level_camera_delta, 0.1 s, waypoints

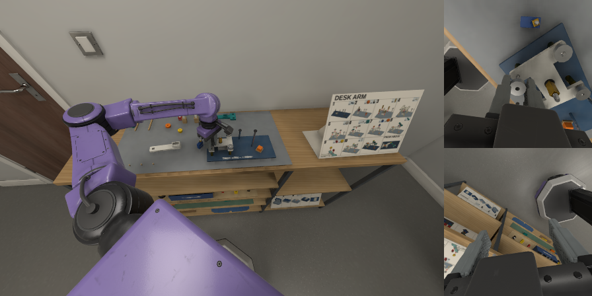R 468 312 21, 0 100 0, -64 0 -77, 94. L -49 513 427, 1 100 0, 65 0 76, 24. Base. Head 34 52. Camera 614, 0 78 62, 100 0 0

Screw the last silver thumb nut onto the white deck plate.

R500500500500498500500 L499506500500501500477 B500500500 E498499
